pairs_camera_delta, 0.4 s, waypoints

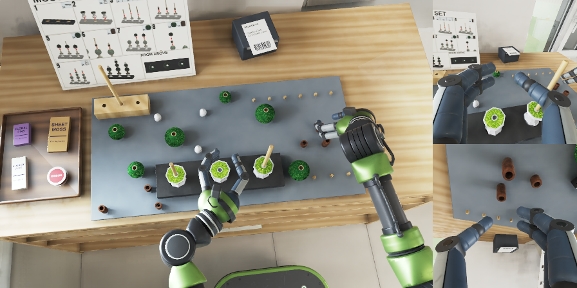R 311 -62 1054, -28 -10 95, -83 53 -18, 34, tips 0 -26 145, 12 25 147, -12 25 147. L 21 35 895, 14 -86 49, 99 13 -5, 28, tips 0 23 146, 12 -22 146, -12 -22 147. Camera 1082, -1 -33 -94

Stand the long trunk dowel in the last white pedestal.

R: position x=+0 y=+0 z=+0 grip=+1 thumb thumb_x=+0 thumb_y=+0 thumb_z=+0 index index_x=+0 index_y=+0 index_z=+0 middle middle_x=+0 middle_y=+0 middle_z=+0 | L: position x=-146 y=-71 z=+20 rotation rx=+1.2 ry=-4.9 rz=-15.0 grip=+1 thumb thumb_x=+0 thumb_y=+0 thumb_z=+0 index index_x=+0 index_y=+0 index_z=+0 middle middle_x=+0 middle_y=+0 middle_z=+0
